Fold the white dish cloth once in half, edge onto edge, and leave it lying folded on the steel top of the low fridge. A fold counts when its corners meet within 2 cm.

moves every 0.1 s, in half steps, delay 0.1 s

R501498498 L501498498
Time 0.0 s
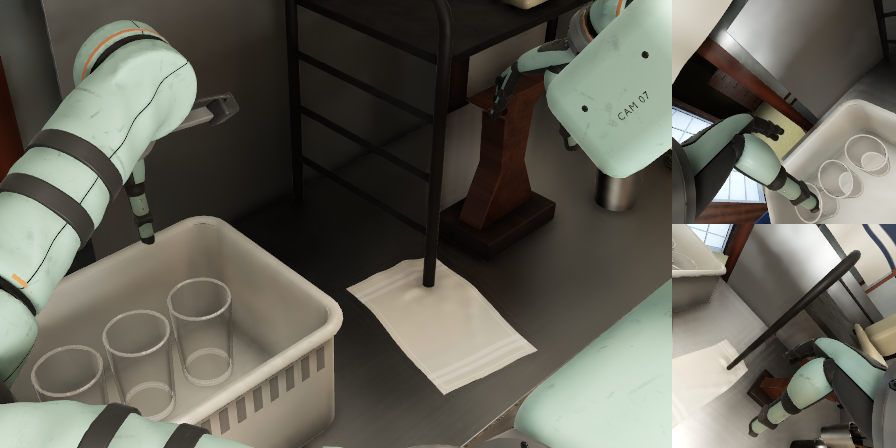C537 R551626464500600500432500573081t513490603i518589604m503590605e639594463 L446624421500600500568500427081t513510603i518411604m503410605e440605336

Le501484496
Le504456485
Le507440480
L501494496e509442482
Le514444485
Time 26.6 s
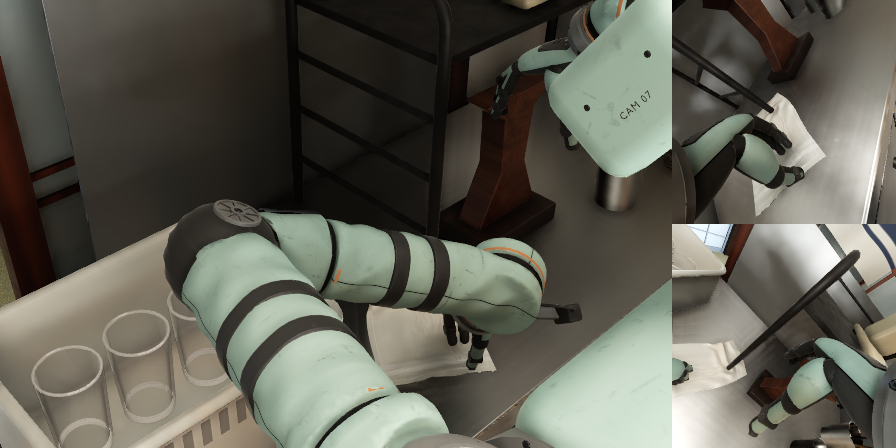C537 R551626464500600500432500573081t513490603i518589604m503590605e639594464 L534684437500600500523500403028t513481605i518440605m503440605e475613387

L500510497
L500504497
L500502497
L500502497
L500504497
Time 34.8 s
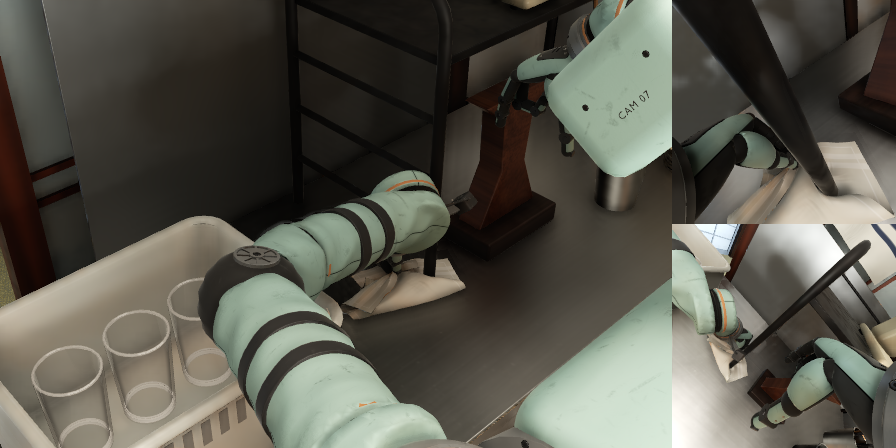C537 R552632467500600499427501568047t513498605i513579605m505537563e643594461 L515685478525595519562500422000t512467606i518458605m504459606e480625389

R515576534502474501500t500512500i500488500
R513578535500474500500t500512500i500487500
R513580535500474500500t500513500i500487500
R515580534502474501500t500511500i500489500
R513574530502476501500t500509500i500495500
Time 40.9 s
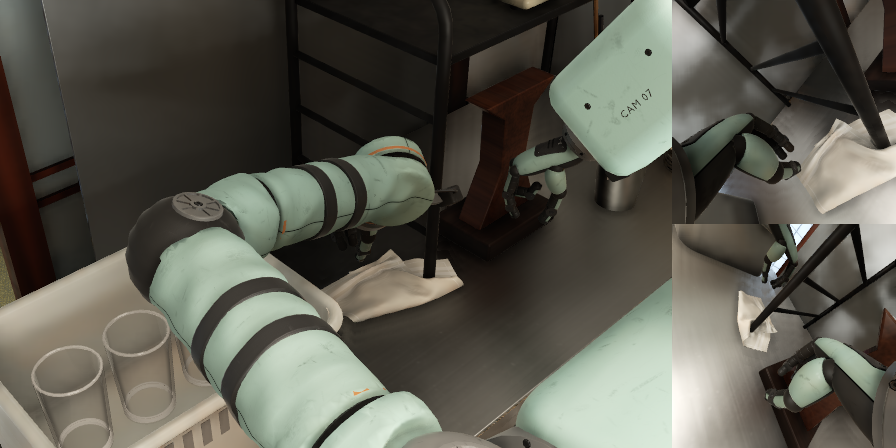C537 R558669483500600500405500532013t513521604i513557605m505537563e647599459 L502668464501600508549507413013t513473604i518447605m503448605e468606382

L497488488
L499494494
hold
hold
R490502490501504506500t500502500i500497500
R479510484502508511500t500504500i500495500
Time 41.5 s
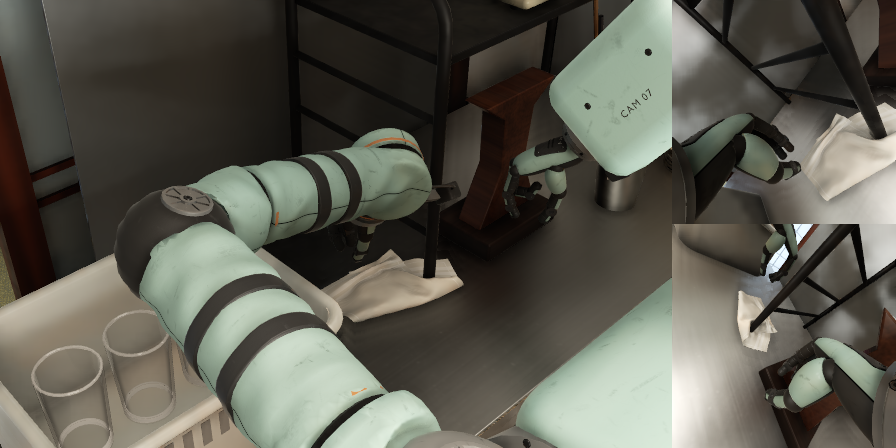C537 R558669483499600500406499533013t513521604i513557605m505537563e647600460 L501667463500600506548505413013t513473604i518447605m503448605e468605382

R469518484499512517500t500504500
R462522484499516522500t500504500i500495500
R461522485499516522500t500503500i500495500
R462522491497516523500t500503500i500495500
R461520495496516525500t500503500i501495500
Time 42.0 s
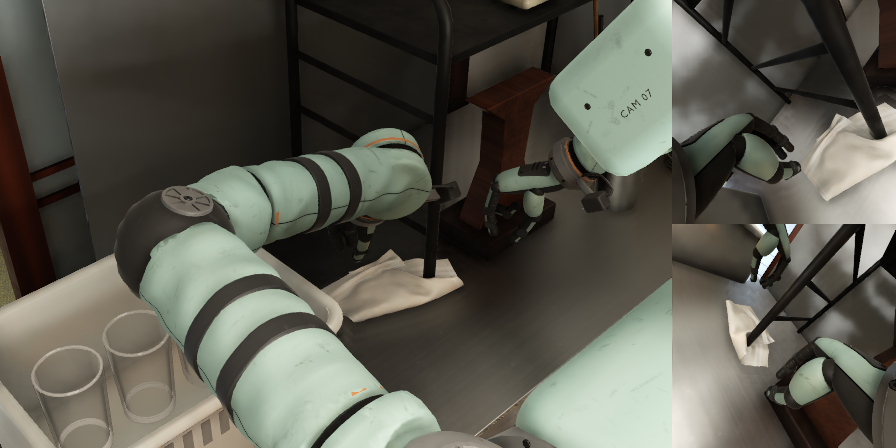C537 R548675480481598500412483545005t513526604i513550606m505537563e646612463 L501667463500600506548505413013t513473604i518447605m503448605e468605382

R458518498496516525500t500504500i501494500
R456516504496516525500i501494500e486576505
R454516510495516524500t499504500i500495499e482580501
R448516513491514521500t499504500
R445514513489512522500t500504500
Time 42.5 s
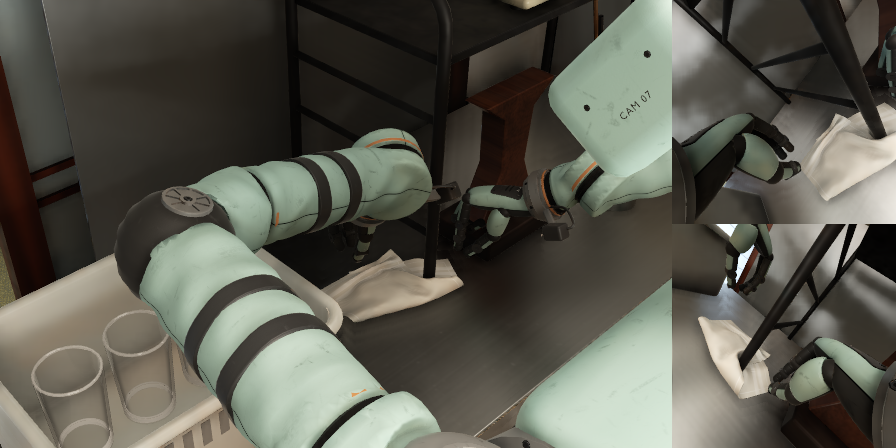C537 R535681481460591499426468559000t513531604i514543605m505537563e641634464 L501667463500600506548505413013t513473604i518447605m503448605e468605382

R443512515489512522500t500504500
R442510514488510519500t500504500
R447508510488508513500t501504499i501496499m500500499
R456504509488506509500i501495499m500500497
R468500506492504507500t501504498
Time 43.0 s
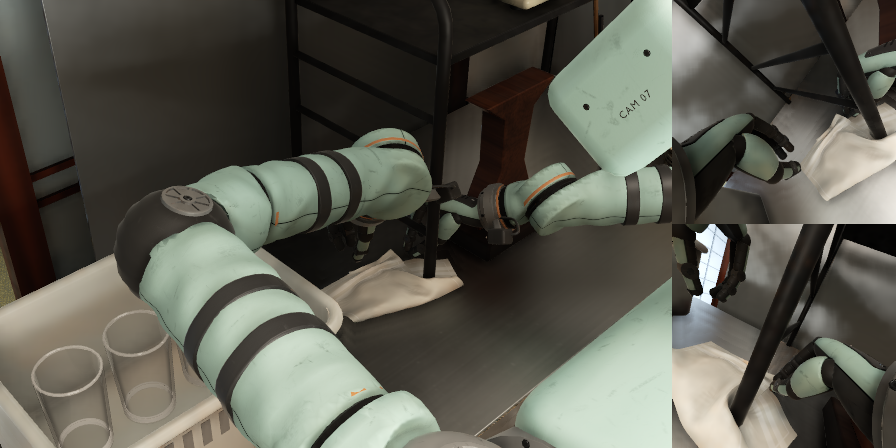C537 R519685485445583492437465570000t513534605i514544605m505537562e630649464 L501667463500600506548505413013t513473604i518447605m503448605e468605382

R479500501495502504500m500500497
Ri500495498m500500497
R498496496t500505499
hold
R500496497i501496499
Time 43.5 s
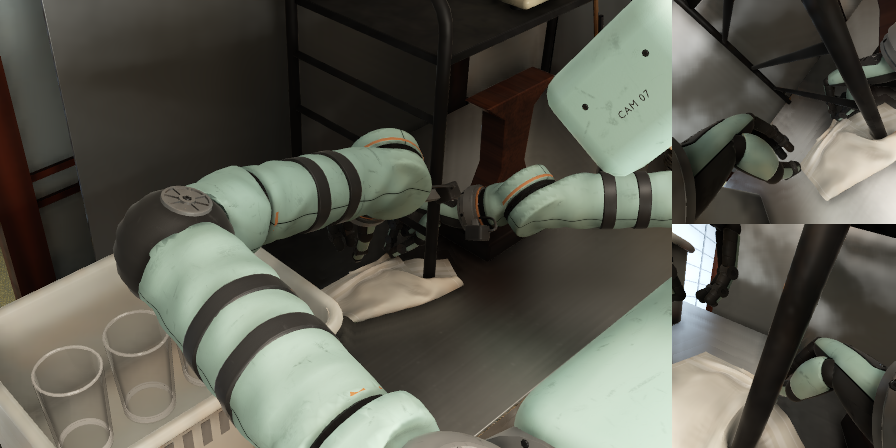C537 R515685486443582490439466572000t512534605i514542605m505537558e627651464 L501667463500600506548505413013t513473604i518447605m503448605e468605382

Rt501504499
R499502502503502500500t501504498
R498508503503504500500
R499510502
R500508500501502498500
R500504497t501508498i501493498m500500499
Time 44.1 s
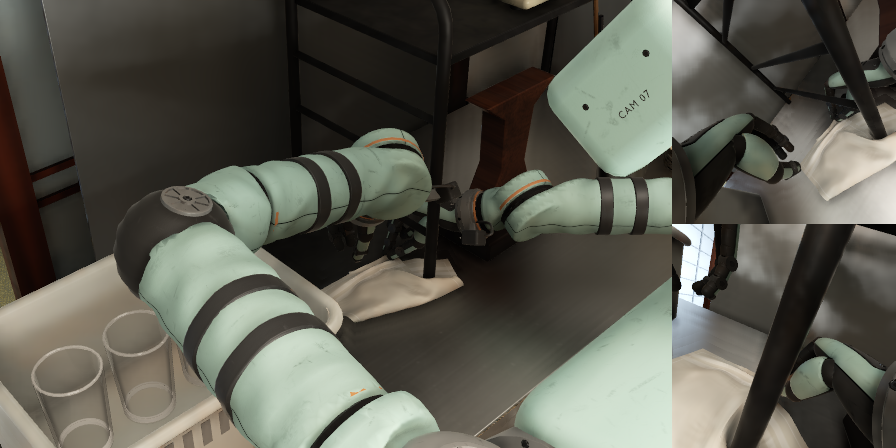C537 R514687487443582492440466572000t513533604i515542605m505537558e626654463 L501667463500600506548505413013t513473604i518447605m503448605e468605382

R500504497i501492497m500500498
R500504497
Ri501492497m500500498
hold
hold
R501502498502500497500
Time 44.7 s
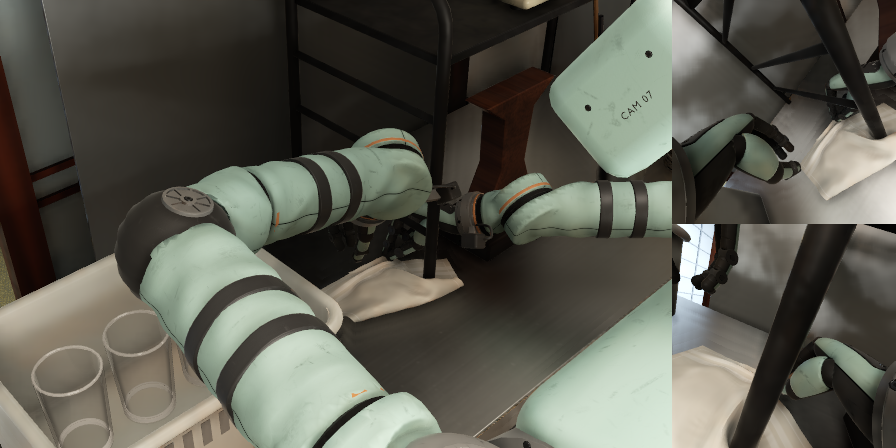C537 R515688487443582493441465573000t514536604i515544606m505537555e626654463 L501667463500600506548505413013t513473604i518447605m503448605e468605382

R507500500506502495500m500501499
R513500502508504493500
R519500505511508488500
R524500505514510488500
R523498503512510487500
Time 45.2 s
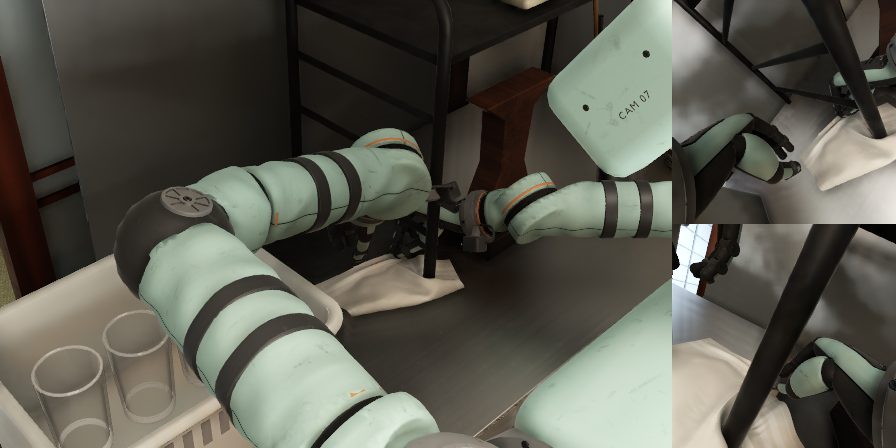C537 R518688489449586501441464573000t514536604i514544606m505538554e628654462 L501667463500600506548505413013t513473604i518447605m503448605e468605382

R524498501511510486500
R524498501509510484500
R524498498508512486500
R525496497507512485500
R524496495504510485500
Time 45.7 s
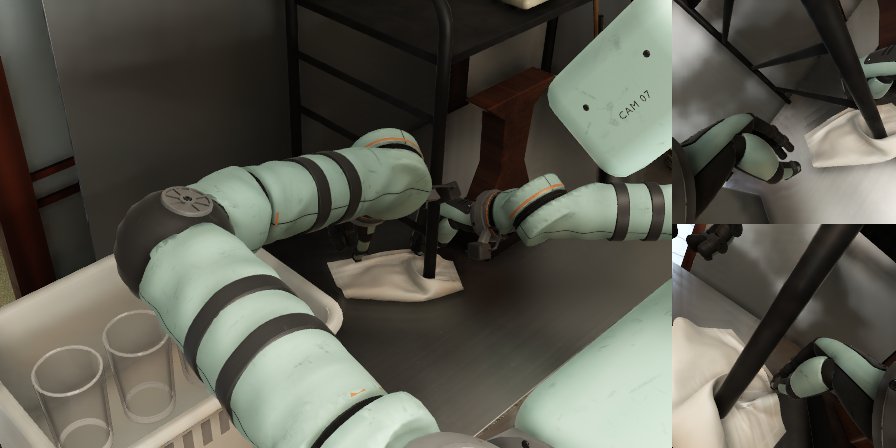C537 R526688490462592514444465576000t514536604i515544606m505538554e630654461 L501667463500600506548505413013t513473604i518447605m503448605e468605382

R520496493502510487500
R516496492501510488500
R512496491502508491500
R508496493502504494500
hold
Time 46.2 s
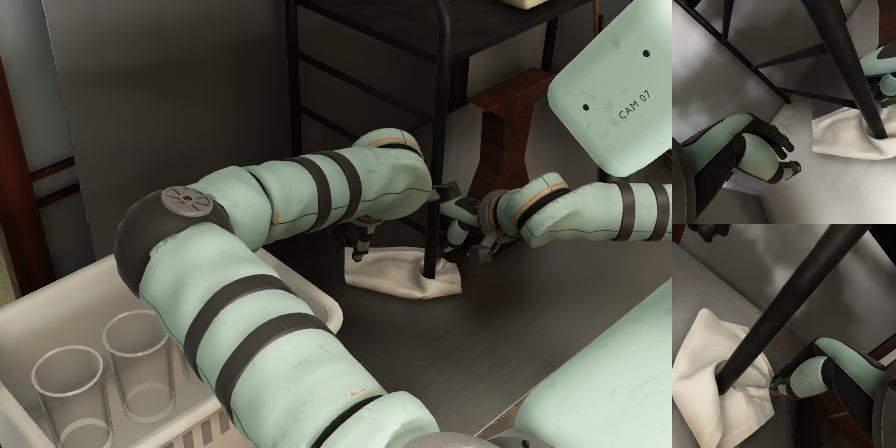C537 R530687489472594518447469579000t513535604i515543606m505538554e630654461 L501667463500600506548505413013t513473604i518447605m503448605e468605382

R501496496
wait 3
R497498500
R493500502499496504500
R486502505498492509500
R482504507499490512500
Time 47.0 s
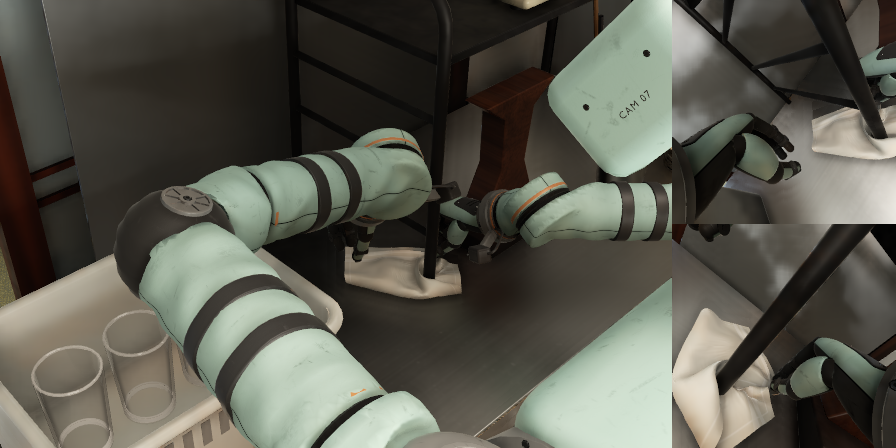C537 R529688489470594517446468578000t513535604i515543606m505538554e630654461 L501667463500600506548505413013t513473604i518447605m503448605e468605382

R478504506498490513500
R476502505496490515500
R474502501493488515500
R474500498492488514500
R475498496492490514500
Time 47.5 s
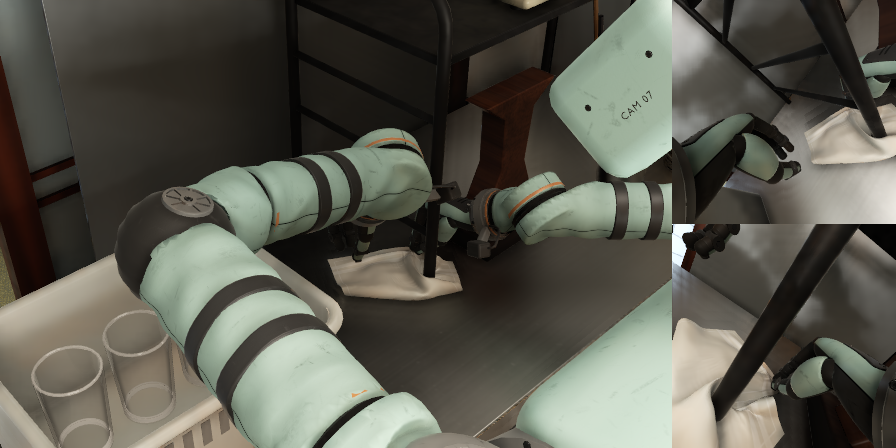C537 R522688490457590510443464574000t513536604i515544606m505538554e629654461 L501667463500600506548505413013t513473604i518447605m503448605e468605382

R475498493490490513500
R477498490489490512500
R480498490489492512500
R484498491490492510500
R487500490492494507500
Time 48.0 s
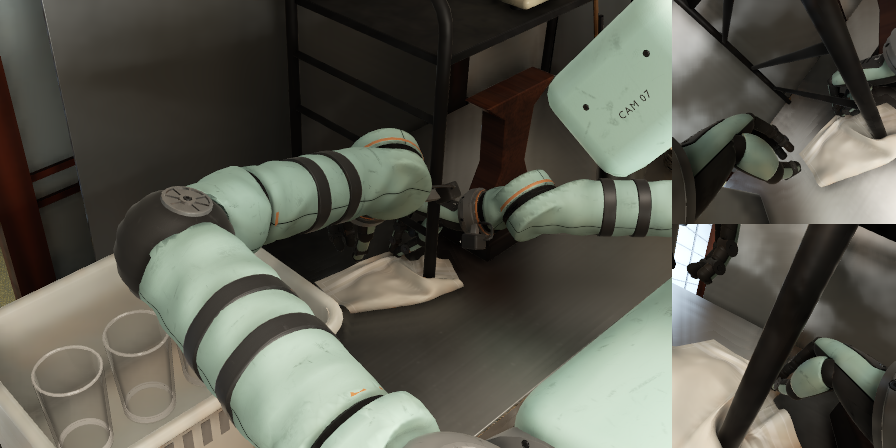C537 R516688488446584497440465572000t513536604i515543606m505538554e627654462 L501667463500600506548505413013t513473604i518447605m503448605e468605382

R492500494495498504500
R495500496496498502500
hold
hold
L495512504498498499500t500504500i500497500m500497500
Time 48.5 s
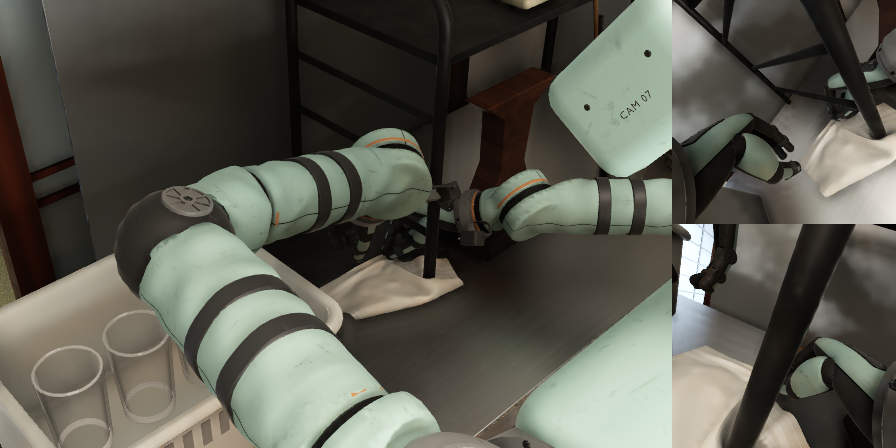C537 R514688488444583492439466572000t513536604i515543606m505538554e626653463 L501667463500600506548505413013t513473604i518447605m503448605e468605382

L490526510500496497500t500508500i500493500m500493500
R500498497 L485538516500494497500t500507500
L480548520497492498500
L483548519497492498500
L485540516498494496500
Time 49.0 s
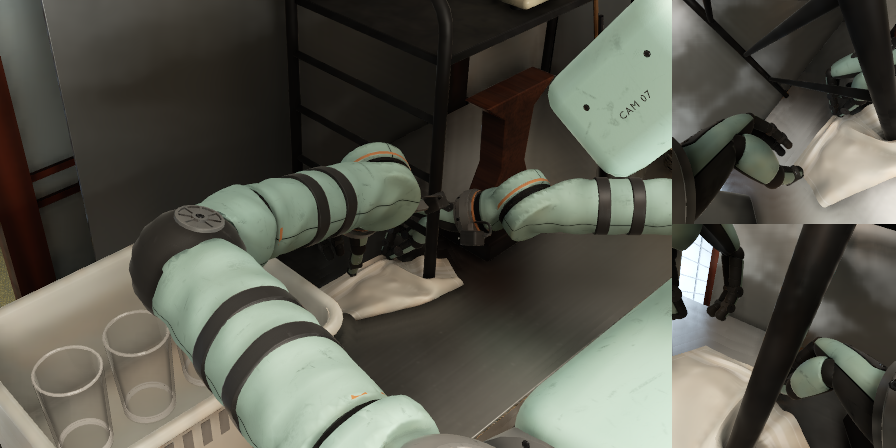C537 R514688488444583492439466572000t513536604i515543606m505538554e626653463 L498677467502600504553502415027t513480604i518441605m503441605e471614384

L486530512500496497500
L491520508500496500500
L496510502
hold
hold
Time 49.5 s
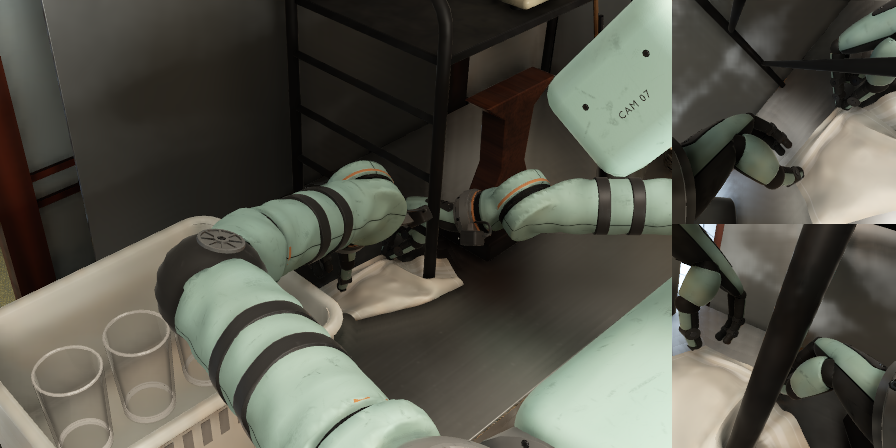C537 R514688488444583492439466572000t513536604i515543606m505538554e626653463 L495684470504600503556500417028t513481604i518440605m503441605e473618386

hold
L500500497
L500508497
L501508496
L501504496
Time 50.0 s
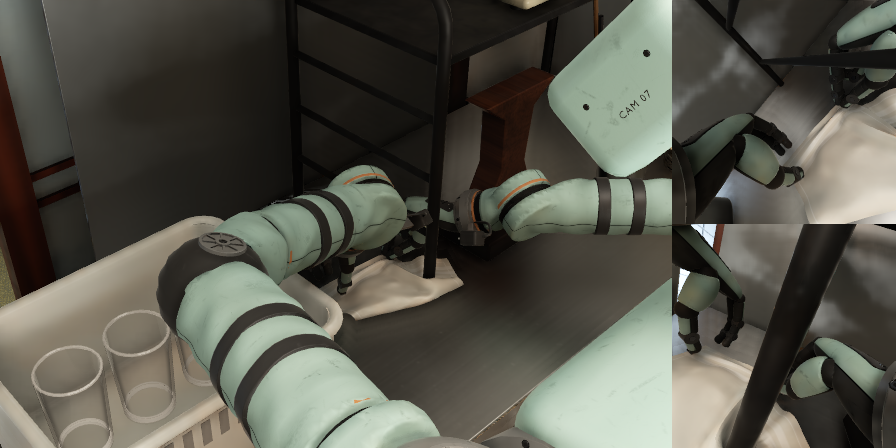C537 R514688488444583492439466572000t513536604i515543606m505538554e626653463 L495686470504600503556500417028t513481604i518440605m503441605e473619386

hold
L500498497
L500500497
hold
hold
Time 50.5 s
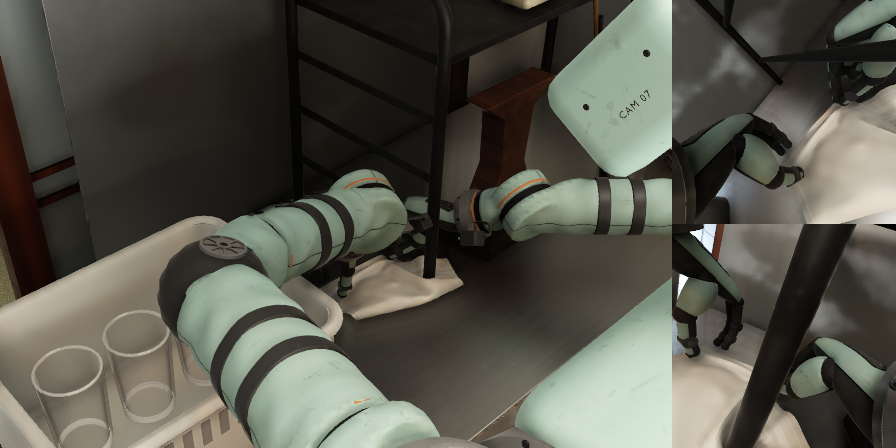C537 R514688488444583492439466572000t513536604i515543606m505538554e626654463 L495687470503600503556500417028t513481604i518440605m503441605e473620386

L500500497
hold
hold
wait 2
L500500497
hold
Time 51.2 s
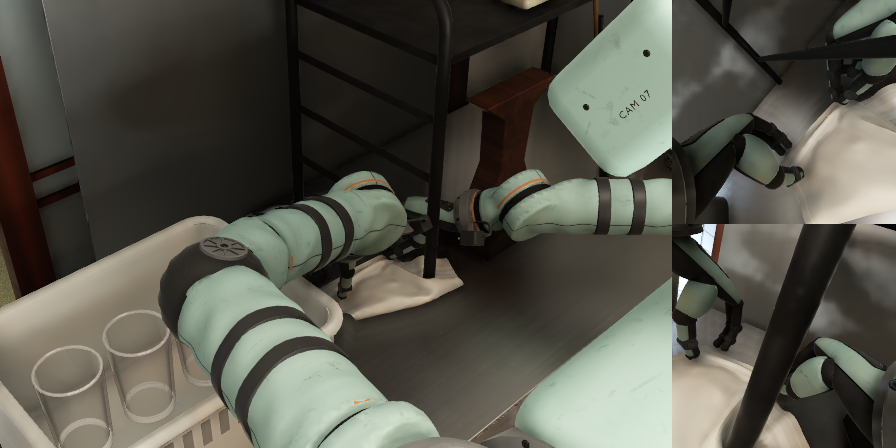C537 R514688488444583492439466572000t513536604i515543606m505538554e626653463 L495687470503600503556500417028t513481604i518440605m503441605e474620386

L500500497
hold
hold
L501498496
hold
L500498497
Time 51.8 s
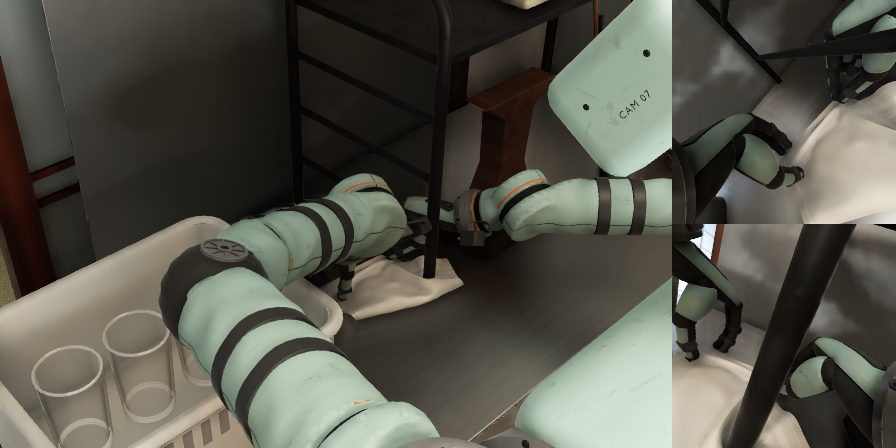C537 R514688488444583492439466572000t513536604i515543606m505538554e626653463 L495688470504600503556500417028t513481604i518440605m503441605e474621386

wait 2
Lt500495500i500505500m500504500
L502496494
L503496492t500495500i500505500m500504500
L503498492t500496500i500505500m500505500
L503500492t500496500i500505500
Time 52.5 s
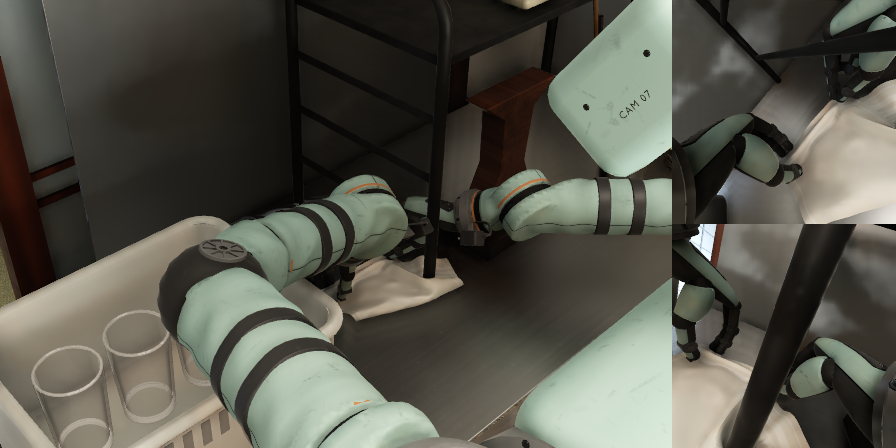C537 R514688488444583492439466572000t513536604i515543606m505538554e626654463 L496688469503600503556500417019t513476604i518445605m503445605e473621385

L503500492i500505500m500505500
L504500491t500497500i500505500m500505500
L504502491t500497500i500505500m500505500
L503502492t500497500i500506500m500505500
L503500492t500497501i500506500m500505500
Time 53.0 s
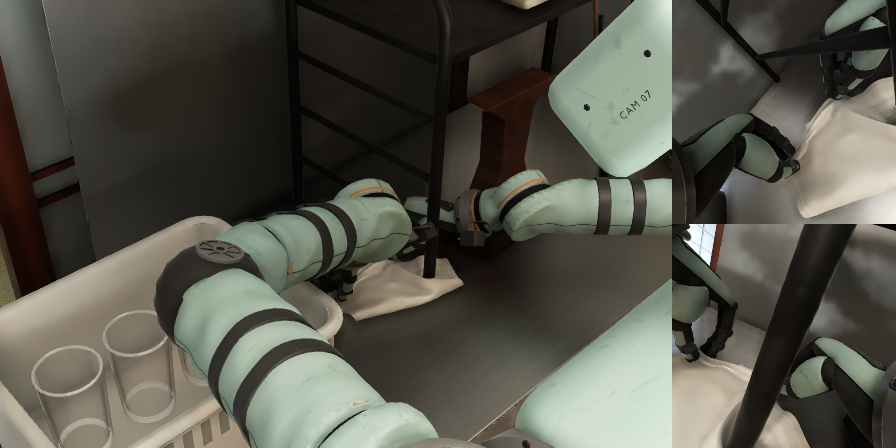C537 R514688488444583492439466572000t513536604i515543606m505538554e626654463 L497688468503600503556500417005t513470604i518453606m503452605e473621385

L503502492i500506499m500505500
Lt500497500i500506498m500505500
Lt500495500i499506498m500505500
L500502497i499502500m500506500
Lt500497499i499503499m501502499
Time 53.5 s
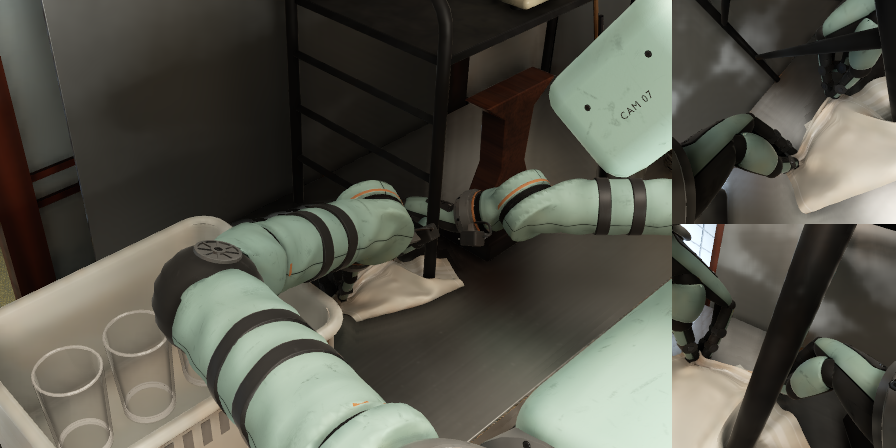C537 R514688488444583492439466572000t513536604i515543606m505538554e626654463 L497688467503600503556501417000t513467605i519456606m503458606e472620385

Lt500491497i499508497m501504498
Lt501488496i499510497m501505498
hold
hold
hold
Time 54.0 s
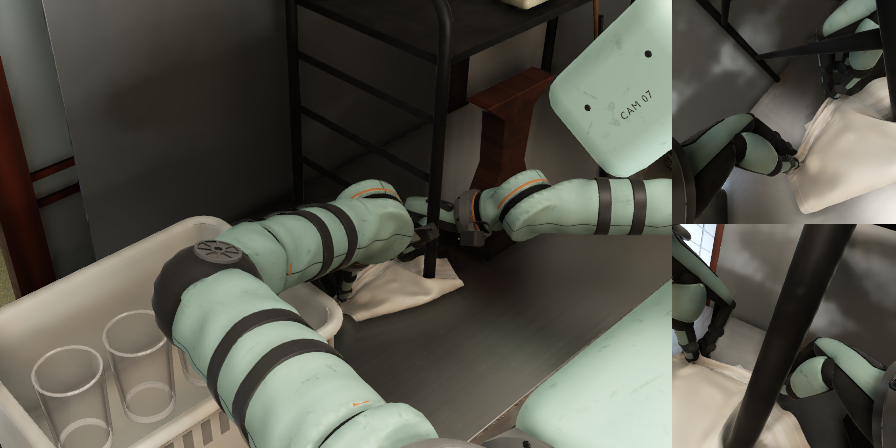C537 R514688488444583492439466572000t513536604i515543606m505538554e626654463 L497688467503600503556501417000t513467605i519458606m503459606e472620385

hold
L501492498500502500500
L502486497498504499500
L504478498500508500500
L506470502500512500500
L512472507501520498500
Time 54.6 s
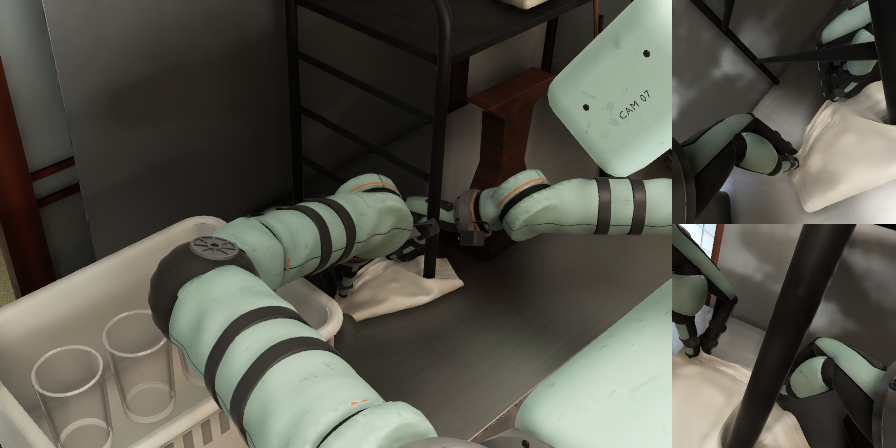C537 R514688488444583492439466572000t513536604i515543606m505538554e626653463 L498685467503600502552500414000t513467605i519458606m503459606e471618384

L518480509501526498500
L520488510500528500500
L520494513500530500500
L522500514500530500500
L523506513500528500500
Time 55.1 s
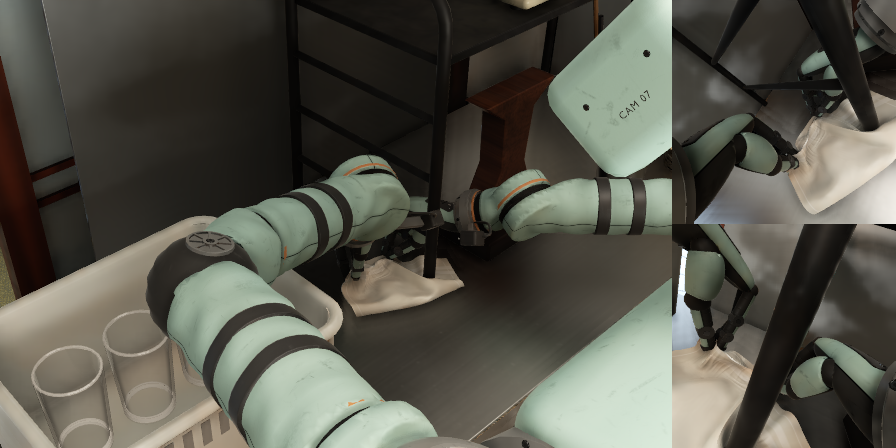C537 R514688488444583492439466572000t513536604i515543606m505538554e626653463 L503681471504600501528500404000t513467605i519458606m503459606e472619385

L520510510500524500500
L514514505501518498500
L506514502501510498500
L501512498500504500500
L501506496
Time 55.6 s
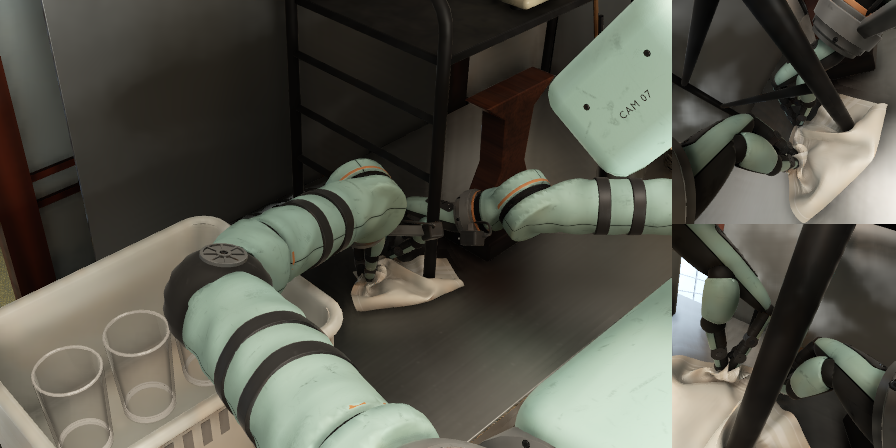C537 R514688488444583492439466572000t513536604i515543606m505538554e626654463 L507685474505600500512500401000t513467605i519458606m503459606e474622386

hold
hold
L499490494503498500500
L498482493505496496500
L499478492505494496500
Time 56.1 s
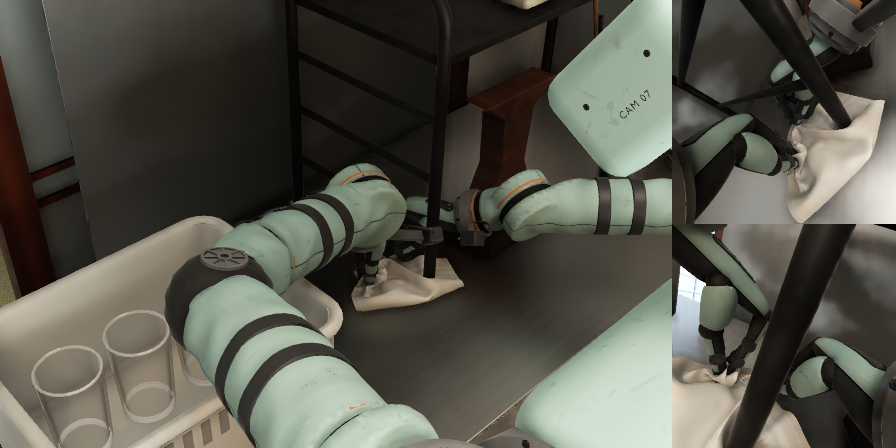C537 R514688488444583492439466572000t513536604i515543606m505538554e626654463 L507685473505600501512501401000t513467605i519458606m503459606e473622385

L500476490505494496500
L499478492505496496500e489486494
L500484493505496496500
L499490494
hold
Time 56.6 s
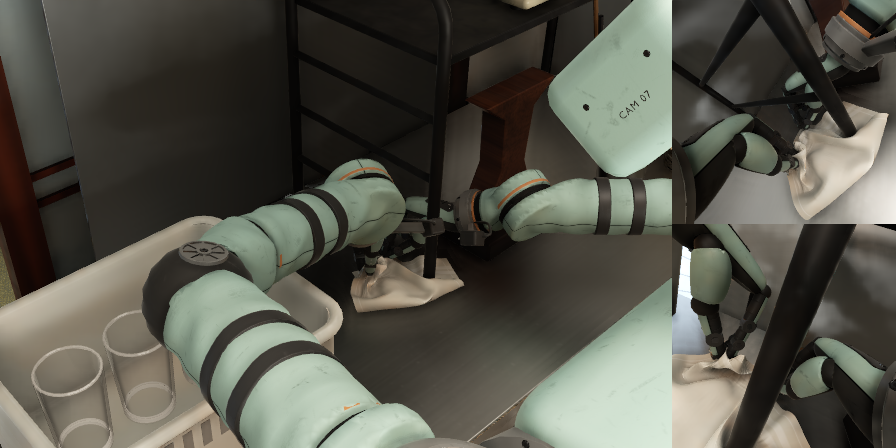C537 R514688488444583492439466572000t513536604i515543606m505538554e626654463 L507680472508599507517505402000t513467605i519458606m503459606e470620383

hold
hold
R503500500504502498500
R509500502506504495500
R515500504509506492500
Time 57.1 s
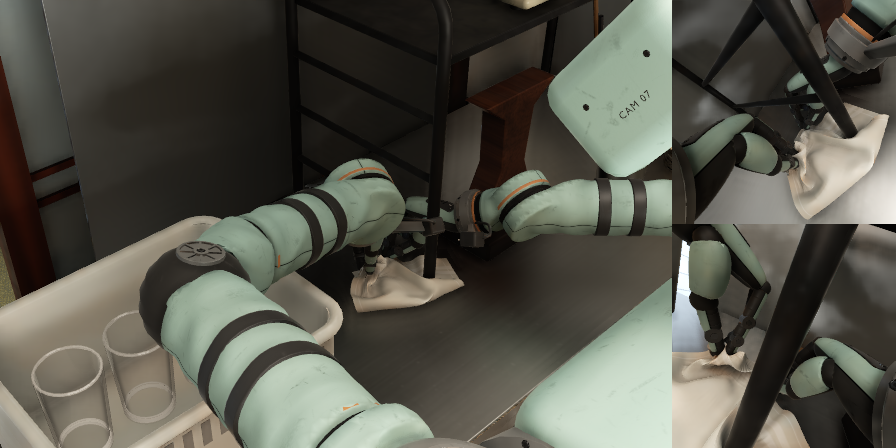C537 R515688488446584495440466572000t514536604i515544606m505538554e626654463 L507680472508599507517505402000t513467605i519458606m503459606e470620383

R518500506513510490500
R521498506514510488500
R520498503513508490500
R518498503512508491500
R514498501509508492500
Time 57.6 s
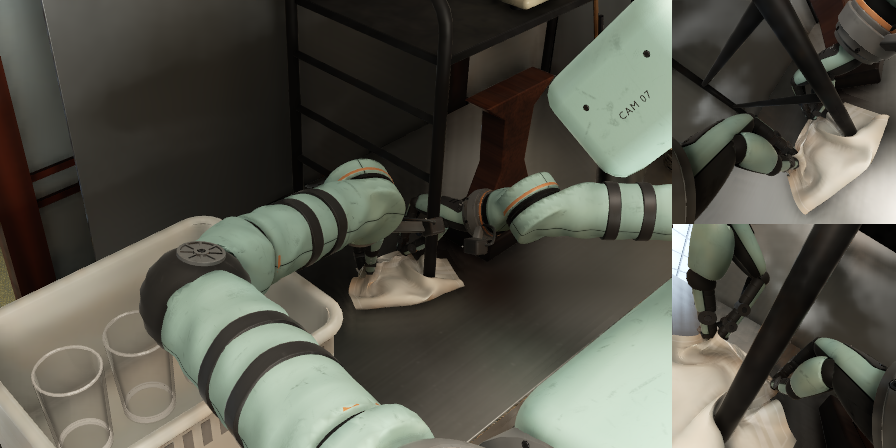C537 R520688490454588508442463573000t514536604i515544606m505538554e628655461 L507680472508599506517505402000t513467605i519458606m503459606e470620383

R510498500506506495500
hold
R501498498501500498500
R501498498
hold
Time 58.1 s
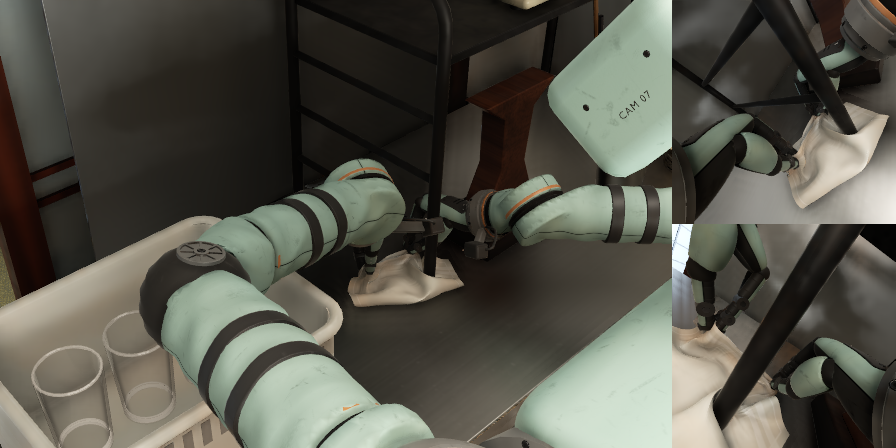C537 R522688491456589512443462573000t514536604i515544606m505538554e629656460 L507680472508599506517505402000t513467605i519458606m503459606e470620383

L501500498
L503508500500500497500
L502514501
L500516503500500497500
L502516507501498496500
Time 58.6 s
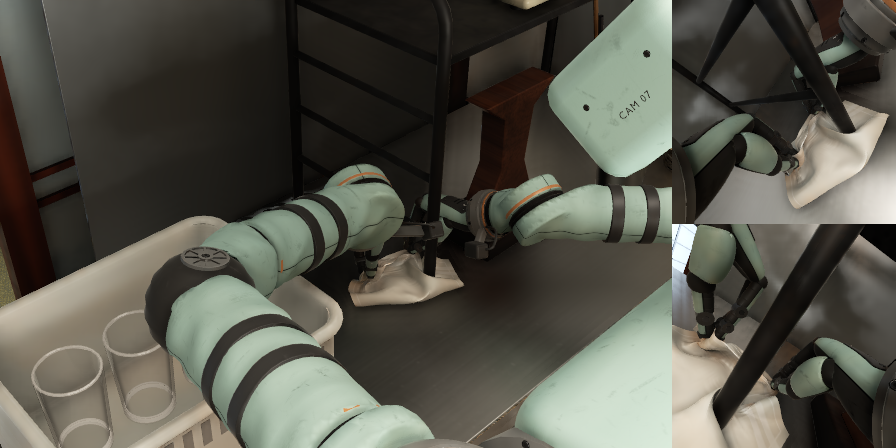C537 R522688491456589512443462573000t513536604i515544606m505538554e629656460 L507684473510599506517504402000t513467605i519458606m503459606e471622384

L503514510501498496500
L506510509500500497500
L504506508
L504502505501500498500
hold
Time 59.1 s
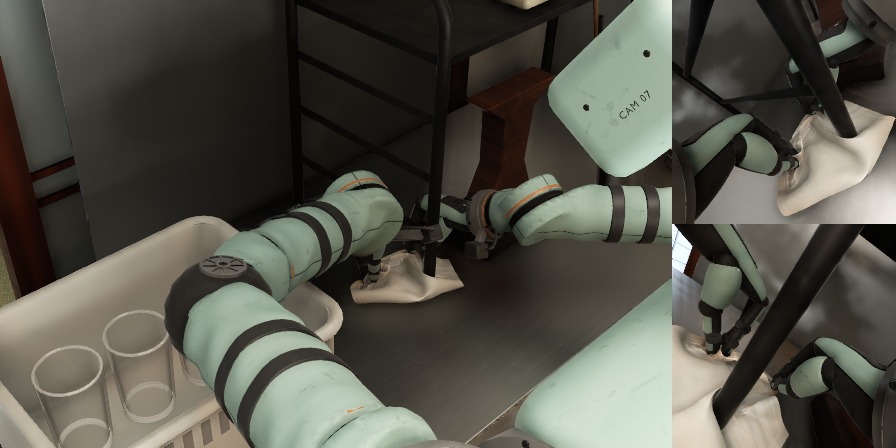C537 R522688491456589512443462573000t513536604i515544606m505538554e629656460 L508687476513599506518504402000t513467605i519458606m503459606e474625386

L500498497
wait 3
L500500497
L500502497
hold
L500502497
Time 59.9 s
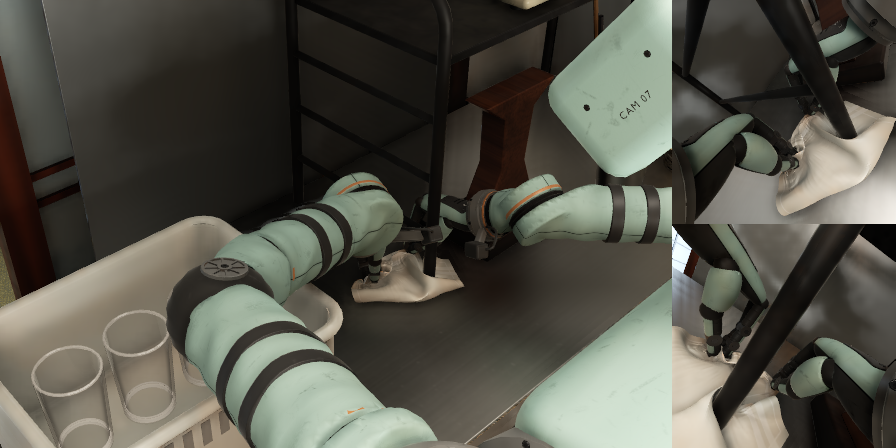C537 R522688491456589512443462573000t513536604i515544606m505538554e629656460 L508687476513599506518504402000t513467605i519458606m503459606e474625385

hold
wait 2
L498504496499500502500
L496504492498500503500
L494502488496498505500
L491502486494496508500
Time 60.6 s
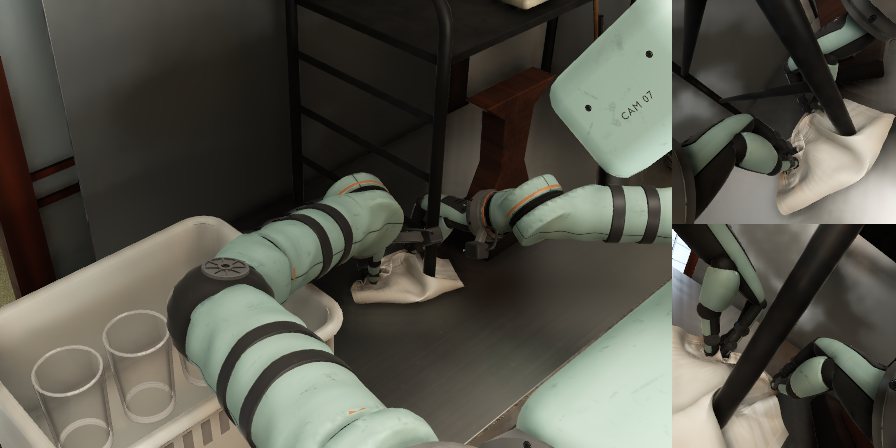C537 R522688491456589512443462573000t513536604i515544606m505538554e629656460 L508687475511599505518503402000t513467605i519458606m503459606e474625385

L491502486494496508500
L491502486495498506500
L492502487495498506500
hold
hold
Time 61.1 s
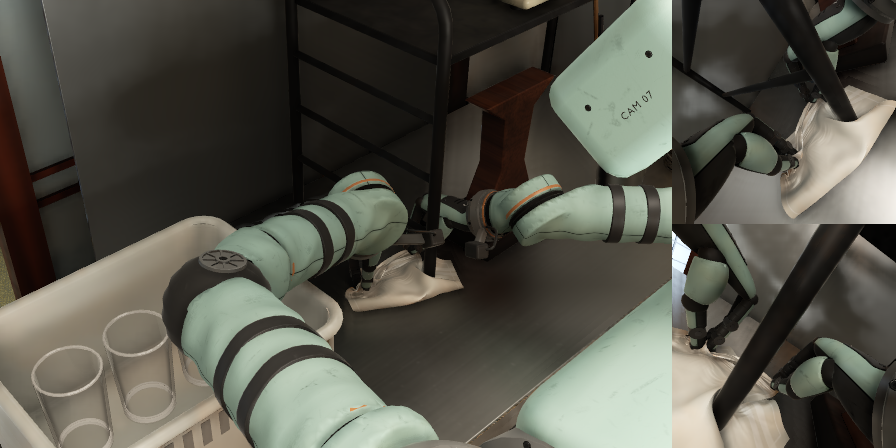C537 R522688491456589512443462573000t513536604i515544606m505538554e629656460 L506687472505600501521500402000t513467605i519458606m503459606e474623385

hold
R503498500500502497500 L500504497
R508500499499504494500
R512500497499504492500
R517500498498506489500
R518498496498508489500
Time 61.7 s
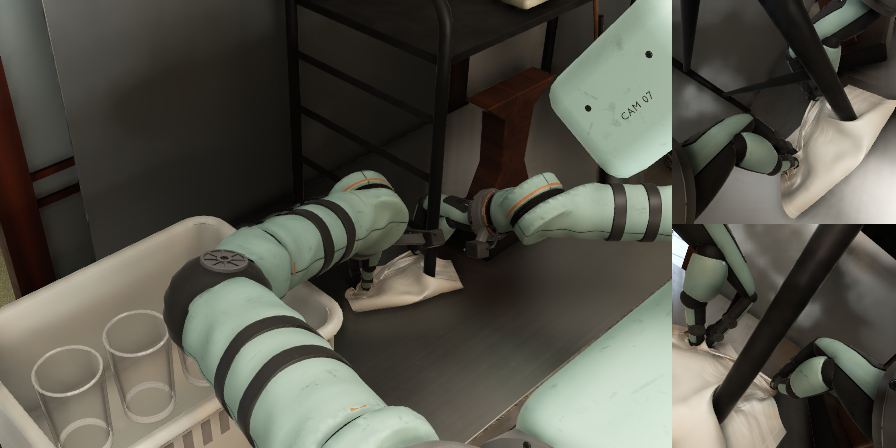C537 R524688490460591512443465575000t514536604i515544606m505538554e629655461 L506687472505600501521500402000t513467605i519458606m503459606e474623386

R516498495498506489500
R515498494498506489500
R512498494499506492500
R508498496499502494500
hold
